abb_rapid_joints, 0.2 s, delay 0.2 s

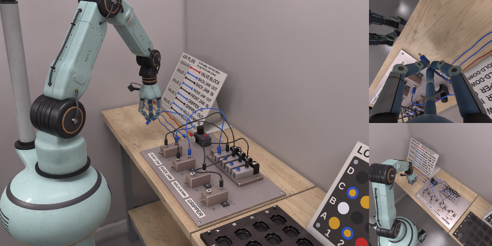R joints -24 27 110 -2 39 24, 419 192 112, -2 0 -100, 100 3 -2, 8, tips 0 -16 147, 9 5 147, -9 5 147. Torso joints 318. Camera -279 -1015 755, 53 73 -44, 81 -59 -2
MoveAbsJ [-24.2,27.2,110.3,-2.0,39.4,24.2], vmax, fine, tool0;
g_MoveTo 7.8;
Set_thumb [0.0,-15.6,146.6];
Set_index [8.5,4.7,147.4];
Set_middle [-9.4,4.5,147.4];
Set_torso [318.3];

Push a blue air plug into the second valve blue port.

MoveAbsJ [-23.3,23.1,110.0,-1.5,44.6,20.8], vmax, fine, tool0;
g_MoveTo 5.1;
Set_thumb [0.0,-15.4,146.5];
Set_index [7.2,4.3,147.0];
Set_middle [-6.7,4.0,146.3];
